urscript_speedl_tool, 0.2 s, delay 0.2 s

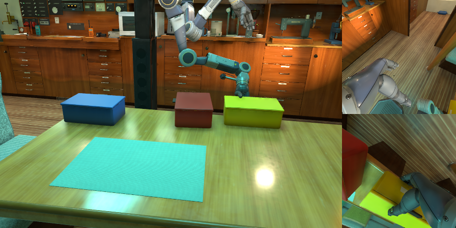R 334 426 1216, -17 9 -98, 1 100 9, 90, tips 16 -2 125, 21 106 124, 4 99 126, -13 99 122, -27 101 104. L 421 75 1548, 15 89 -43, -69 -21 -69, 96, tips 15 12 123, 21 -106 124, 4 -106 125, -13 -107 122, -28 -104 102. Camera 1194, 0 36 93, 100 -1 0

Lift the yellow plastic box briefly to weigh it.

speedl(in_tool([0.001, -0.110, -0.001, 0.00, 0.00, 0.00]), a=5) # right
rq_move(57) # right
set_thumb([0.000, 0.000, 0.000]) # right
set_index([0.000, 0.000, 0.000]) # right
set_middle([0.000, 0.000, 0.000]) # right
set_ring([0.000, 0.000, 0.000]) # right
set_little([0.000, -0.011, 0.001]) # right
speedl(in_tool([0.000, 0.000, 0.000, 0.00, 0.00, 0.00]), a=5) # left
rq_move(0) # left
set_thumb([0.000, 0.000, 0.000]) # left
set_index([0.000, 0.000, 0.000]) # left
set_middle([0.000, 0.000, 0.000]) # left
set_ring([0.000, 0.000, 0.000]) # left
set_little([0.000, 0.000, 0.000]) # left
